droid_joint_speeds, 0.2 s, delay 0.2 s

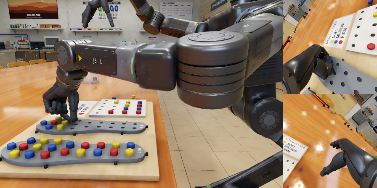R joints 112 27 -64 86 -113 102 -128, 582 -117 323, 0 0 -100, 100 0 0, 96, tips 15 -12 123, 21 106 124, 4 106 125, -13 107 122, -28 104 102. L joints 77 51 -68 90 80 -57 -6, 591 226 18, 0 0 -100, -75 66 0, 4, tips 18 -32 107, 18 -60 108, 7 -43 68, -10 -41 60, -21 -40 54. Torso joints 181. Camera 346 770 230, 6 -97 -22, -100 -6 1

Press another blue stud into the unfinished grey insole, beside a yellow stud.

[0.00, 0.00, 0.00, 0.00, 0.00, 0.00, 0.00, 0.00, 0.000, 0.000, 0.000, 0.000, 0.000, 0.000, 0.000, 0.000, 0.000, 0.000, 0.000, 0.000, 0.000, 0.000, 0.000, 0.00, 0.00, 0.00, 0.00, 0.00, 0.00, 0.00, 0.91, 0.000, 0.013, 0.002, 0.000, -0.012, 0.001, 0.000, 0.000, 0.000, 0.000, 0.000, 0.000, 0.000, 0.000, 0.000, 0.000]
